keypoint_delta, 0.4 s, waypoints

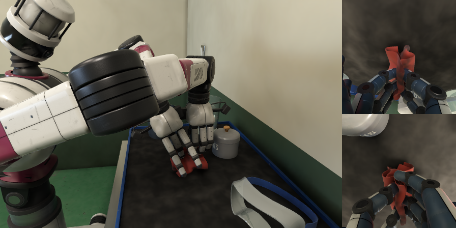R 74 313 564, 0 100 0, 30 0 -95, 3, tips 0 -8 145, 23 1 146, 0 12 148, -23 3 147. L 20 314 543, 36 93 10, -30 1 95, 1, tips 0 11 146, 23 -91 138, 0 -8 148, -23 -88 140. Camera 1341, 0 34 94, 100 1 0

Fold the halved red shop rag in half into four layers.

R500513500501500495498500504t500507497i500500500m500493498r500497498 L500513500501499495498499504t500493497i500501501m500508497r500498499
